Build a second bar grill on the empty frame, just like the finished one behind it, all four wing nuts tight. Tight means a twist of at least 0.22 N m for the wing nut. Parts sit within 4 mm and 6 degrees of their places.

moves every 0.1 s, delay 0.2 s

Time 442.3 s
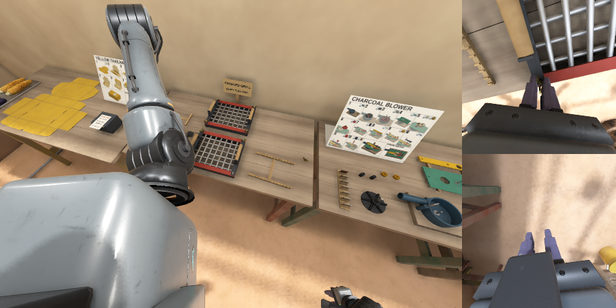C558 R601715211500600500509500400024e549615169 L438689357499600500573501432013e439544369 E585558

hold
hold
hold
hold
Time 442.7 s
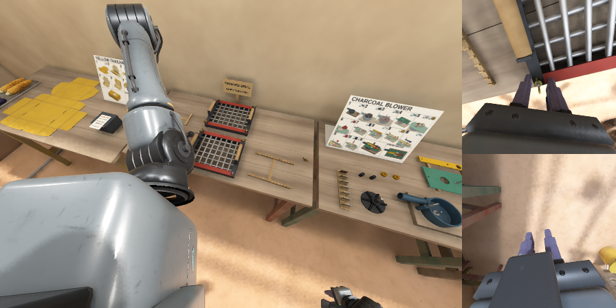C558 R601715211500600500509500400024e549615169 L438689357499600500573501431031e439544369 E585558

hold
L500496500
L499490500
L499481500
L499473500
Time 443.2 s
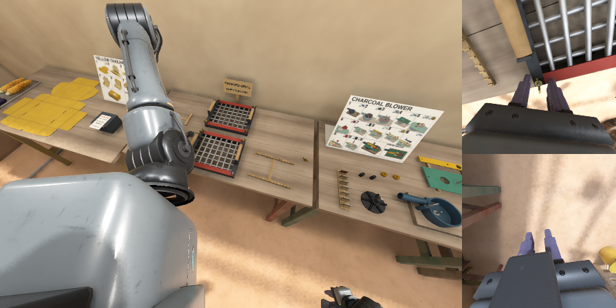C558 R601715211500600500509500400024e549615169 L438688357499600500572501431034e439543368 E585558

L499468500e494467480
L500469500e495468479
L500477500
L500487500
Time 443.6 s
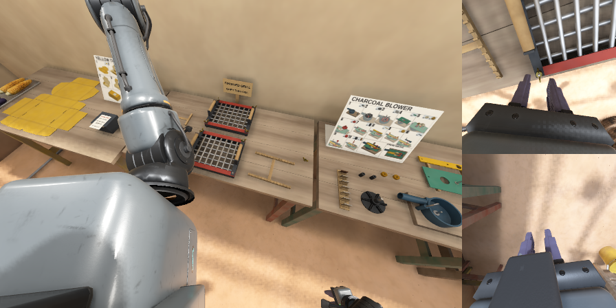C558 R601715211500600500509500400024e549615169 L438679357499600500572501431034e437532362 E585558

L500494500
hold
hold
hold
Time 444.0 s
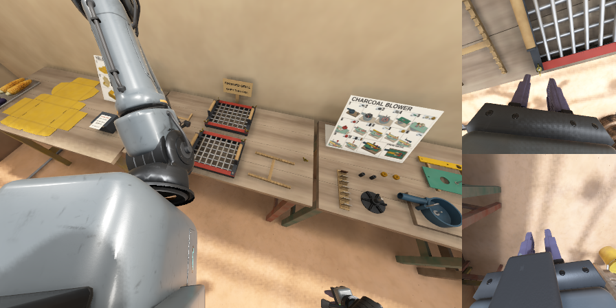C558 R601715211500600500509500400024e549615169 L438670357499600500572501431034e437524357 E585558

B502498499
B510493494
B520486488
B530478482
B538471477
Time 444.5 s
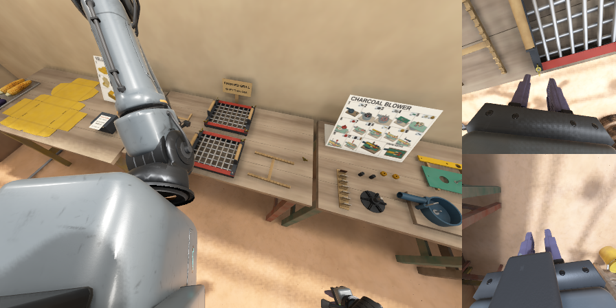C558 R606713207500600500509500400024e555613164 L443667354499600501572501430034e443522353 E585558

B545466473
B548464471
B549463470
B548463470
